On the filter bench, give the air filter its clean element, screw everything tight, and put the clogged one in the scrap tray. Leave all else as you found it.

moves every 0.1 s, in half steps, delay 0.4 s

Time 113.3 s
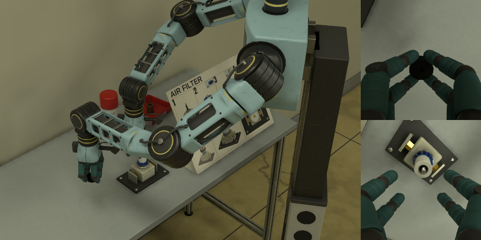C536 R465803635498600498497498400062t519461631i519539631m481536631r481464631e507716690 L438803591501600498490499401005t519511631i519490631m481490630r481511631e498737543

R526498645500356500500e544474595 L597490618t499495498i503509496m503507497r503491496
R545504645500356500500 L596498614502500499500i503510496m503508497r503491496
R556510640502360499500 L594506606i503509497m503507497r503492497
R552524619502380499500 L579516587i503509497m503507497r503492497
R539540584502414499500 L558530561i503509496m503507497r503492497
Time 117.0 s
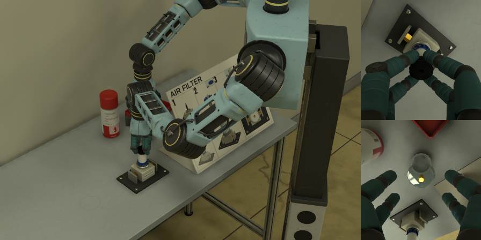C536 R467806683503600499599497515063t519460631i519540631m481540631r481460631e522710719 L471810631501600499483499402004t519510630i519490631m481490630r481511631e505744562

L501502497500656500500i504512495m503510495r504488495
L501502497500656500500i504512495m504510495r504488495
L501502497500656500500i504512495m504510495r504488495
L501502497500654500500i504512494m504511495r504488494e481478500
L501502497500654500500i504513495m504511496r504488495
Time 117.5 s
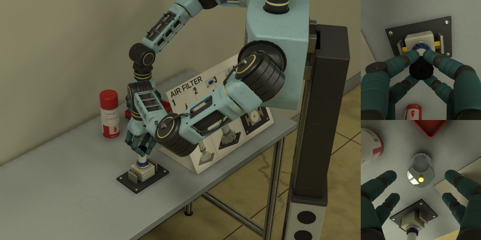C536 R467806683503600499599497515063t519460631i519540631m481540631r481460631e522710719 L471810630500600498408499461004t519510630i519490631m481491630r481511631e499739561

L501502497500656500500i504513495m504511496r504488495
L501502497500656500500i504513494m504511495r504488495
L501502497500656500500i504513494m504511495r504488495
L501502497500656500500i504513494m504511495r504488495
L499502498500656500500i504512495m504511495r504488495
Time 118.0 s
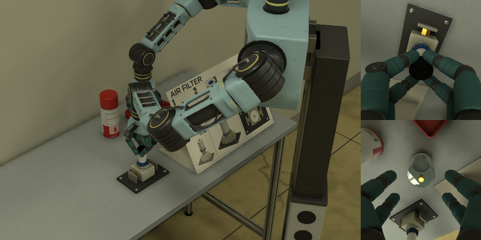C536 R467806683503600499599497515063t519460631i519540631m481540631r481460631e522710719 L471810630498600500423499564004t519510630i519490631m481490630r481510630e494734560

L499502498500656500500i504512495m504511495r504488495
L499502498500654500500i504512495m504511495r504488495
L499502498500654500500i504513494m504511495r504488495
L499502498500656500500i504512494m504511495r504488495
L499502498500656500500i504512494m504511495r504488495
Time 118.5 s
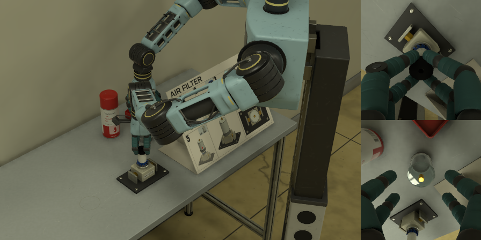C536 R467806683503600499599497515063t519460631i519540631m481540631r481460631e522710719 L470810630499600501523499597003t519510630i519490631m481491630r481510630e491728561

L499502498500656500500t498494498i504512495m504511495r504488495
L501502497500656500500i504512495m504510495r504488495
L501502497500656500500i504512495m504510495r504488495
L501502497500656500500i504512495m504510496r504488495
L501502497500656500500i504512495m504510496r504488495
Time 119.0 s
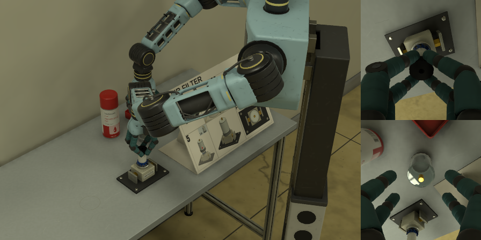C536 R467806683503600499599497515063t519460631i519540631m481540631r481460631e522710719 L469810631500600501597499524003t519510630i519491630m481491630r481511631e488724562

L501502497500628500500i504512495m504510496r504488495
L501502497500582500500i504512495m504511496r504488495
Li504512494m504511495r504488494
Li504512495m504510495r504488495
Li504512495m504510495r504488495
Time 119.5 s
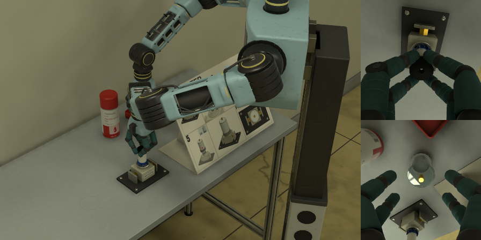C536 R467806683503600499599497515063t519460631i519540631m481540631r481460631e522710719 L470810632501600501566500425004t519510630i519490631m481491630r481511631e487720563

Li504512495m504510495r504488495
Lt499495498i503509496m503508496r503491496
Lt500498499i501503499m501503499r501497499
Lt500501500i500499500m500499500r500501500
Lt500503500i500497500m500497500r500503500
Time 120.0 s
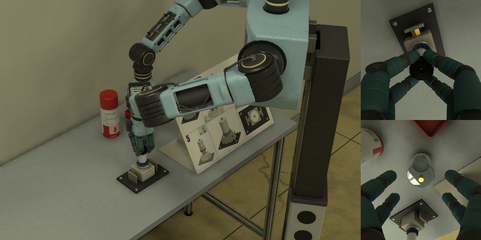C536 R467806683503600499599497515063t519460631i519540631m481540631r481460631e522710719 L471810632502600500545500411005t519511630i519490631m481491630r481511631e487719564

L501502497500492500500t499505500i500495500m500495500r500505500
L501502497500450500500t499511501i500488500m500488501r500511500e506514498
L501500497500404500500t499512500i500486500m500486501r500512500
L501500497500368500500t499510500i500488500m500490501r500511500
L502498496500354500500t500503500i500496500m500496500r500503500
L502498496500348500500t500499500i500501500m500501500r500499500
L502498496500346500500m500501500
L502500499500346500500t500498500
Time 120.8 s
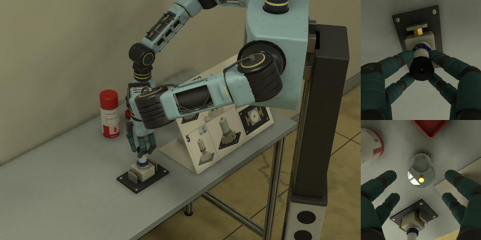C536 R467806683503600499599497515063t519460631i519540631m481540631r481460631e522710719 L470810632502600501571499429027t519522631i519479631m481479631r481522631e487722563

L502500499500346500500
L502500499500346500500
L502498496500346500500
L502498496499348503500
L503498498498348501500
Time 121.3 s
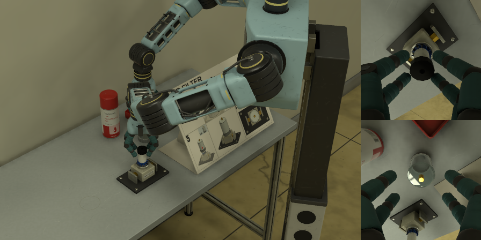C536 R467806683503600499599497515063t519460631i519540631m481540631r481460631e522710719 L469810631501600502596499529029t519523631i519478631m481478631r481523631e489725562

L502498499498346501500
L502498499500346500500e518528498
L503498498500346500500
L503500498501346502500
L503498498501346502500
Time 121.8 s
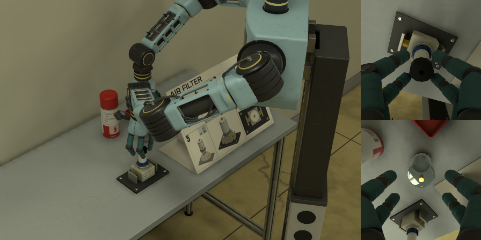C536 R467806683503600499599497515063t519460631i519540631m481540631r481460631e522710719 L469810630499600501518499598028t518522631i519478631m481478631r481522631e491729561

L502498496500346500500
L501498497500346500500
L502500499500346500500
L502500499500346500500
L503498498500346500500
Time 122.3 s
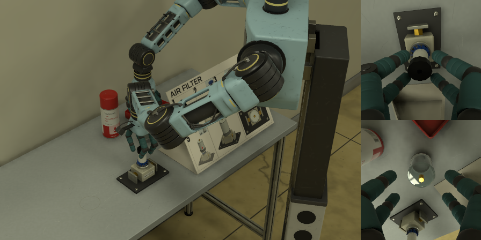C536 R467806683503600499599497515063t519460631i519540631m481540631r481460631e522710719 L470810630498600500420499560028t518522631i519478631m481478631r481522631e495735560

L502498499500346500500
L503498498500348500500
L503500498500348500500
L502498496500354500500e532528513
L501498497500394500500
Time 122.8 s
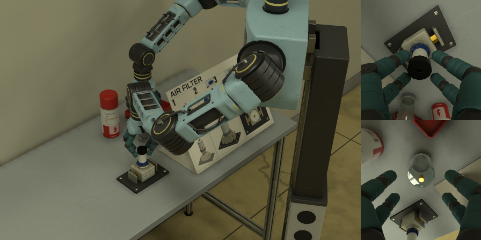C536 R467806683503600499599497515063t519460631i519540631m481540631r481460631e522710719 L471810630500600499410499456028t518522631i519478631m481478631r481522631e500740561

hold
hold
hold
hold
L503500498500500500500
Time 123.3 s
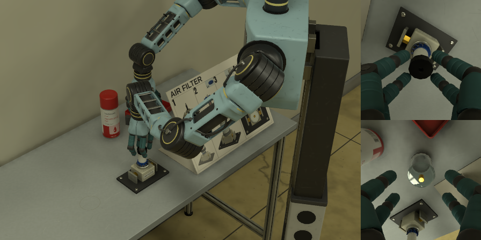C536 R467806683503600499599497515063t519460631i519540631m481540631r481460631e522710719 L471810631502600499484499401028t518522631i519478631m481478631r481522631e505744563

hold
Lt500496500i500504500m500504500r500496500
L504498500
Lt500496500m500504500
Lt500496500i500504500m500504500r500496500
Lt500496500i500504500m500504500r500496500
Lt500496500m500504500
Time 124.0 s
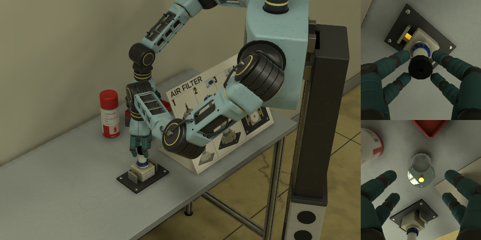C536 R467806683503600499599497515063t519460631i519540631m481540631r481460631e522710719 L471810631502600499490499401025t519520631i519479631m481479631r481521631e505745563

Lt500496500i500504500m500504500r500496500
Lt500501500i500504500m500504500r500496500
L501500497500502500500m500504500
Li500504500m500499500r500501500
L502500499500528500500t500497499i500503499m500503499r500497499
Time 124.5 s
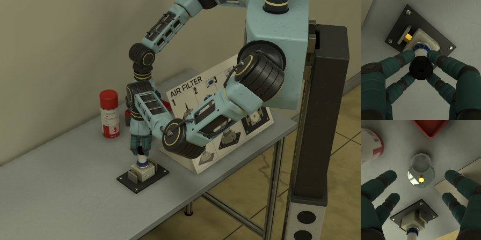C536 R467806683503600499599497515063t519460631i519540631m481540631r481460631e522710719 L471810631502600499489499401012t519514631i519485631m481485631r481515631e505745563

L503500498500572500500t500493498i500507497m500508497r500492497
L503500498500616500500i500507497m500509497r500491497
L502498499500640500500t500494499i500508497m500508497r500491497
L502498499500650500500t500494498i500508496m500509496r500490496
L502498499500652500500t500493498i500510496m500510496r500489496
L502498499502654499500m500510495r500489495
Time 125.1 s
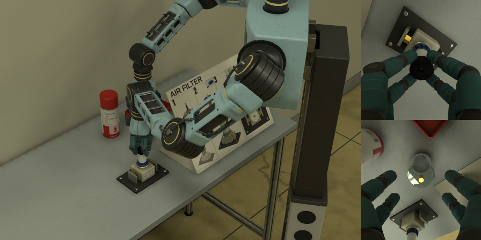C536 R467806683503600499599497515063t519460631i519540631m481540631r481460631e522710719 L471810631501600498467499406009t519513630i519488630m481488631r481513631e503743562

L501498497502654499500
L502496499500654500500
L502496499500654500500r500490496
L502498499500654500500
L502498499502654499500
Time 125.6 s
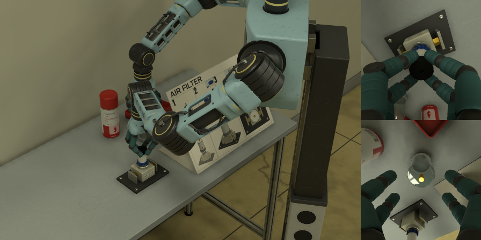C536 R467806683503600499599497515063t519460631i519540631m481540631r481460631e522710719 L471810630499600498401499483006t519512630i519489630m481489630r481512630e497737561

L502498499502654499500
L502496499500654500500
L503496501500654500500
L503496501500654500500
L503496501502652499500
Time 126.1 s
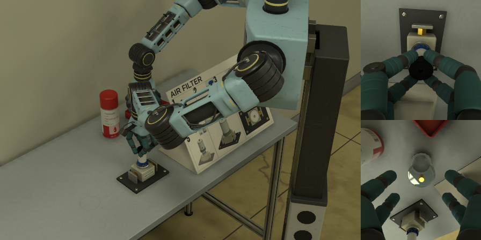C536 R467806683503600499599497515063t519460631i519540631m481540631r481460631e522710719 L470810630498600500441499580006t519511630i519489630m481489630r481511630e493732561

L503496501502652499500
L503496501500654500500e492486505
L502496499500654500500
L502498499500654500500
L502498499500654500500
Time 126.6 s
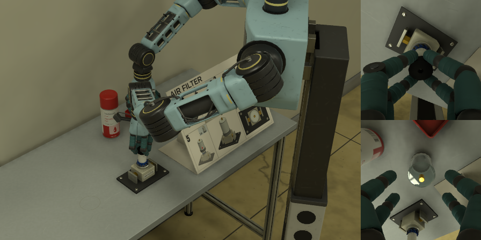C536 R467806683503600499599497515063t519460631i519540631m481540631r481460631e522710719 L470810630499600501544499590006t519511630i519489630m481489630r481511630e490727561

L502496499500654500500
L502496499500654500500
L502498499500654500500
L502498499500654500500
L502498499499628498500
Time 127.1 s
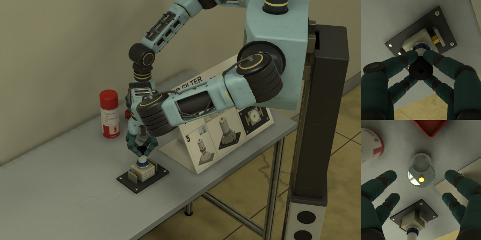C536 R467806683503600499599497515063t519460631i519540631m481540631r481460631e522710720 L470810631501600501600499502006t519511630i519489630m481489630r481511630e488723562

L502498499499580498500
L502498499500538500500
hold
hold
hold
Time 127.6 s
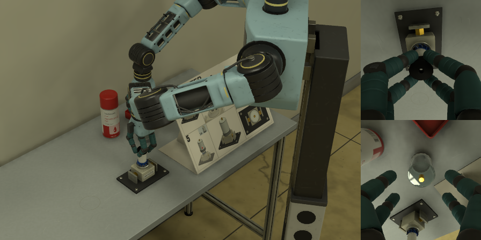C536 R467806683503600499599497515063t519460631i519540631m481540631r481460631e522710720 L471810632502600500553499415005t519511630i519489630m481489630r481511630e487720564

Lt499495498
Lt499499498i500505497m500505498r500495497
Lt499506500i500496500m500496501r500504500
L503498501500490500500t499510501i500490501m500489502r500510501
L503498498500450500500t499510501i500489501m500488501r500510501
L503498498500404500500t500509501i500490501m500488501r500510501
L502498496500370500500t500504500i500495500m500495500r500505500
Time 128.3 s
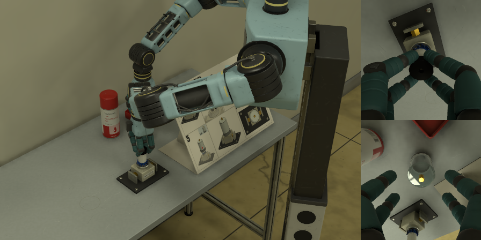C536 R467806683503600499599497515063t519460631i519540631m481540631r481460631e522710719 L471810632502600500544499410008t519513630i519489630m481489630r481513630e487720564

L501498497500354500500t500501500m500499500r500501500
L502498496500348500500t500499500
L502500496500346500500i500501500
L503498498500346500500
L503500498500346500500
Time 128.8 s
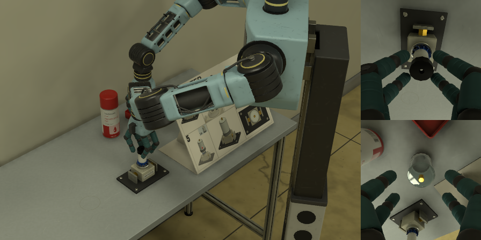C536 R467806683503600499599497515063t519460631i519540631m481540631r481460631e522710720 L470810632502600501589499454030t519523631i519477631m481477631r481523631e487721563

L502498499500346500500e514526496
L503498498498346501500
L503498498498346501500
L502500496498346501500
L501500497501346502500
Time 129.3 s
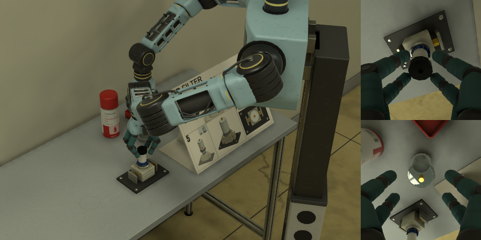C536 R467806683503600499599497515063t519460631i519540631m481540631r481460631e522710719 L470810631501600502581498559028t519522631i519478631m481478631r481522631e489725562

L501500497501346502500
L503500498501346502500
L503500498500346500500
L503500498500348500500
L502498499500348500500
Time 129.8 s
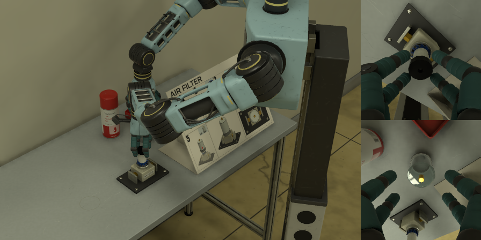C536 R467806683503600499599497515063t519460631i519540631m481540631r481460631e522710719 L470810630499600501484499599028t519522631i519478631m481478631r481522631e492730561

L502498499500346500500
L503498498500346500500
L502500496500346500500
L501500497500346500500e527530509
L501500497500346500500
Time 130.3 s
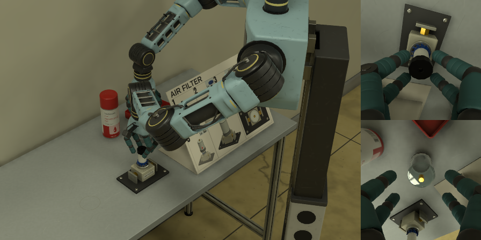C536 R467806683503600499599497515063t519460631i519540631m481540631r481460631e522710719 L471810630499600499405499531028t519522631i519478631m481478631r481522631e496735560

L502500499500346500500
L503500498500346500500
L503500498500354500500
L503498498500396500500
L502498499500442500500
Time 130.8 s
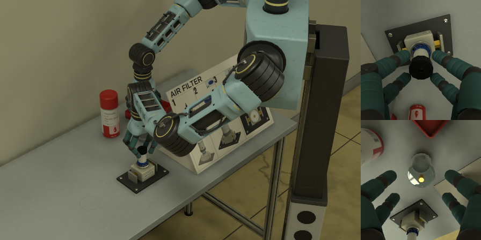C536 R467806683503600499599497515063t519460631i519540631m481540631r481460631e522710719 L471810631500600499429499429028t519522631i519478631m481478631r481522631e501741561

hold
hold
hold
hold
Lt500496500i500504500m500505500r500496500
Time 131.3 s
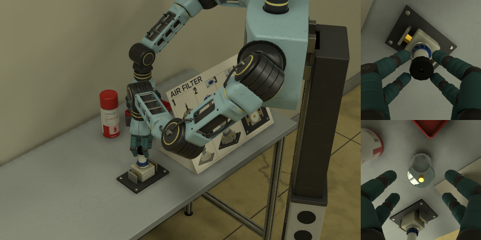C536 R467806683503600499599497515063t519460631i519540631m481540631r481460631e522710719 L471810631501600499490499401028t519522631i519478631m481478631r481522631e505744563

L502500496
Lt500496500i500504500r500496500
L501500497500502500500t500496500i500504500m500505500r500496500
Lt500496500i500504500m500504500r500496500
L502498499t500496500i500504500m500504500r500496500
Lt500496500i500504500m500505500r500496500
Lt500501500i500504500r500496500
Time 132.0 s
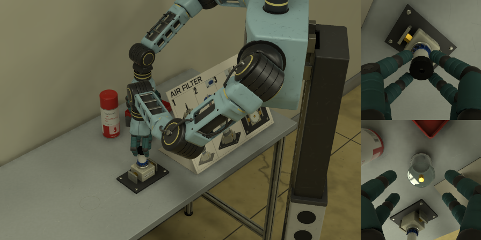C536 R467806683503600499599497515063t519460631i519540631m481540631r481460631e522710719 L471810631501600499490499401020t519518631i519482631m481482631r481518631e505744562

Lt500501500i500504500m500500501r500498500
L502500499500508500500t500499500i500499500m500501500r500499500
L502500499500550500500t500495499i500504498m500506498r500495498
L502500499500596500500t500492497i500509496m500511495r500490496
L502498499500632500500t500491496i500513494m500513494r500486494
L502498499500646500500t500492497r500486494
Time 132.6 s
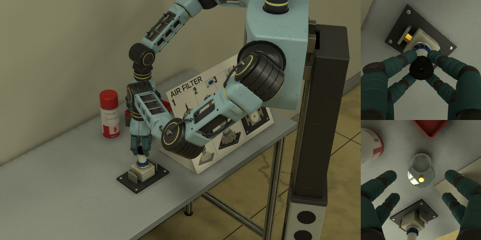C536 R467806683503600499599497515063t519460631i519540631m481540631r481460631e522710719 L471810631501600499488499401012t519516631i519487631m481486632r481514631e505744563

L502498499500652500500i500512495m500510496
L502498499500654500500i500511496r500488495
L501498497500654500500
L499498498502654499500
L499498498502654499500
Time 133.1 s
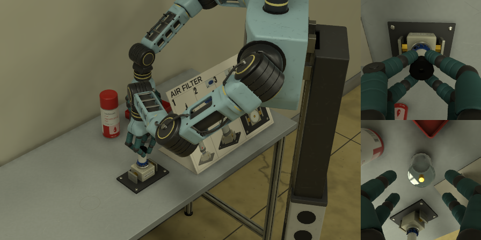C536 R467806683503600499599497515063t519460631i519540631m481540631r481460631e522710719 L472810631500600498418499443008t519512630i519488630m481490630r481512630e500740561

L499498498500654500500
L502498499500652500500
L500498500500652500500
L500498500502654499500
L500498500502654499500t499495498i500513495r500490496
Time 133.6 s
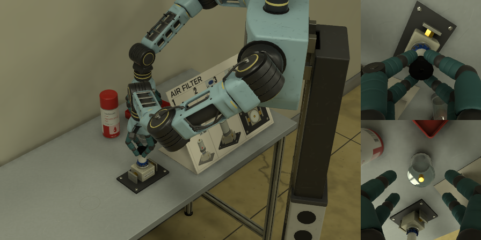C536 R467805683503600499599497515063t519460631i519540631m481540631r481460631e522710719 L471810630499600499412499548007t520511630i519488631m481490630r481511630e495734561

L500498500502654499500
L500498500503654501500e489484505
L500498500503654501500
L500498500500654500500
L501498502500654500500
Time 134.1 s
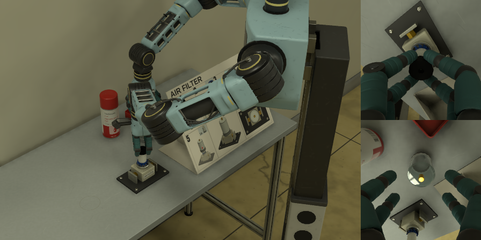C536 R467806683503600499599497515063t519460631i519540631m481540631r481460631e522710719 L470810630499600500502500600007t520511630i519488631m481490630r481511630e491729561

L501498502500654500500
L503498501502654499500
L503498501502654499500
L503498501500654500500
L503498501500654500500
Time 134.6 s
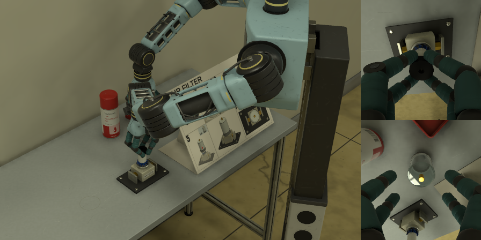C536 R467806683503600499599497515063t519460631i519540631m481540631r481460631e522710719 L469810631500600501590499544006t519511630i519489630m481490630r481511630e489725562

L503498501500654500500
L503498501500646500500
L503498501500606500500
hold
Li501512495m501508497r501490496
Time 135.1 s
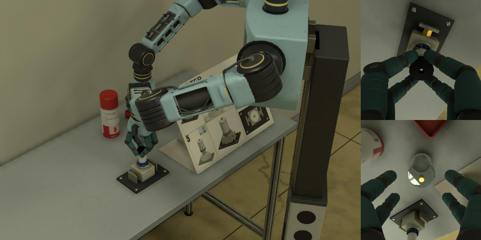C536 R467806683503600499599497515063t519460631i519540631m481540631r481460631e522710719 L470810632501600500580499440006t519511630i519489630m481490630r481511630e487721563

Li501512495m501508497r501490496
Li501512495m501508497r501490496
Lt498497499i501508496m501504498r501494497
Lt499499499i501504498m501502499r501497498
Lt500499500i500500501m500500499r500499500
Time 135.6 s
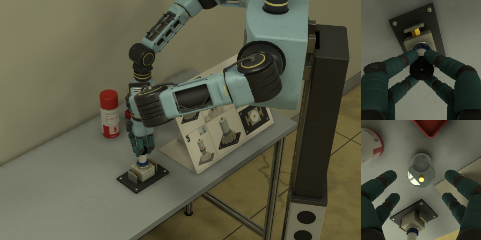C536 R467806683503600499599497515063t519460631i519540631m481540631r481460631e522710719 L471810632501600500545499411006t519511630i519489630m481491630r481511630e487720564

Lt500501500i500498500m500498500r500502500
L503498498t500504500i500496500m500496500r500503500
L503498498500474500500t500509500i500491500m500489501r500508500
L503498498500428500500t499510500i500490500m500487500r500510500
L505498497500384500500m500490500r500510500
L503500498500358500500t499502500i500497500m500496500r500505500
L501500497500350500500r500501500
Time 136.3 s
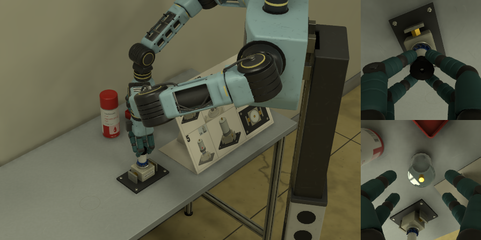C536 R467806683503600499599497515063t519460631i519540631m481540631r481460631e522710719 L471810632501600500545499411013t520515630i519486631m481488630r481514630e487720564

L501500497500348500500e510524494
Re495496496 L501498497500346500500
L501498497501346502500
L502500496501346502500
L503500498500346500500
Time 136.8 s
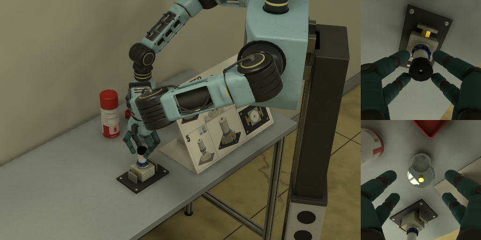C536 R467806683503600499599497515063t519460631i519540631m481540631r481460631e522710719 L470810632502600501597499475028t518522630i519478631m481478631r481523631e488723563

L503498498500346500500
L502498499500346500500
L501498497498346501500
L501500497498346501500
L501500497498346501500
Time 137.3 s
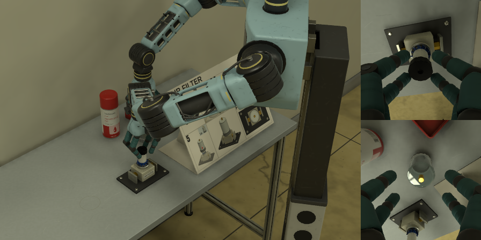C536 R467806683503600499599497515063t519460631i519540631m481540631r481460631e522709719 L469810631500600502566499575028t518522630i519478631m481478631r481523631e490727562

L503500498500346500500
L503500498501346502500e521530499
L503500498500348500500
L503498498500346500500
L503498498500346500500
